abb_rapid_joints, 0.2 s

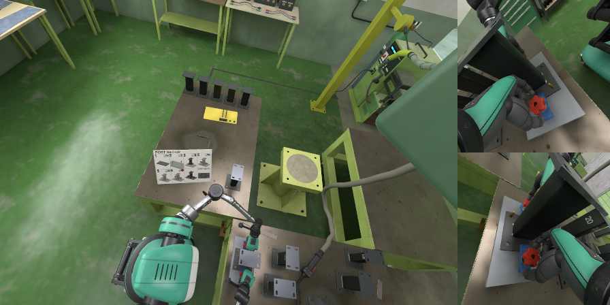R joints 109 32 -88 99 84 -54 5, 567 39 69, 1 -1 -100, 45 89 0, 35, tips 15 12 124, 15 81 125, 7 44 72, -10 40 63, -22 39 56. L joints 116 59 -97 90 125 -69 -66, 572 212 70, 0 0 -100, -1 100 0, 35, tips 15 -13 124, 15 -82 125, 6 -43 73, -10 -40 63, -21 -39 56. Torso joints 79. Base. Camera 278 17 1475, 3 54 -84, 98 16 14
T_ROB_R: MoveAbsJ [108.6,32.1,-88.5,99.4,83.8,-53.6,5.0], vmax, fine, tool0;
T_ROB_R: g_MoveTo 35.1;
T_ROB_R: Set_thumb [14.6,12.2,124.4];
T_ROB_R: Set_index [15.1,80.6,125.1];
T_ROB_R: Set_middle [6.5,43.9,71.9];
T_ROB_R: Set_ring [-9.6,39.7,62.7];
T_ROB_R: Set_little [-21.8,38.9,56.0];
T_ROB_L: MoveAbsJ [115.6,59.3,-97.0,90.0,125.3,-69.0,-66.4], vmax, fine, tool0;
T_ROB_L: g_MoveTo 34.6;
T_ROB_L: Set_thumb [14.7,-12.9,124.2];
T_ROB_L: Set_index [14.5,-81.7,125.2];
T_ROB_L: Set_middle [6.3,-43.4,72.9];
T_ROB_L: Set_ring [-9.7,-40.1,63.4];
T_ROB_L: Set_little [-21.3,-39.0,56.2];
Set_torso [78.6];
Set_base [0.0,0.0,0.0];

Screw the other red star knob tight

T_ROB_R: MoveAbsJ [104.6,28.0,-82.8,88.0,102.3,-61.5,-32.4], vmax, fine, tool0;
T_ROB_R: g_MoveTo 35.3;
T_ROB_R: Set_thumb [14.8,12.4,124.5];
T_ROB_R: Set_index [15.1,81.4,125.1];
T_ROB_R: Set_middle [6.5,44.0,73.3];
T_ROB_R: Set_ring [-9.7,40.3,64.1];
T_ROB_R: Set_little [-20.8,38.9,57.5];
T_ROB_L: MoveAbsJ [118.5,66.6,-99.9,102.1,113.2,-54.7,-37.7], vmax, fine, tool0;
T_ROB_L: g_MoveTo 34.4;
T_ROB_L: Set_thumb [14.8,-12.3,124.2];
T_ROB_L: Set_index [14.5,-81.2,125.2];
T_ROB_L: Set_middle [6.3,-43.5,73.1];
T_ROB_L: Set_ring [-9.7,-40.5,64.9];
T_ROB_L: Set_little [-21.3,-38.9,57.4];
Set_base [-0.1,-0.1,0.0];
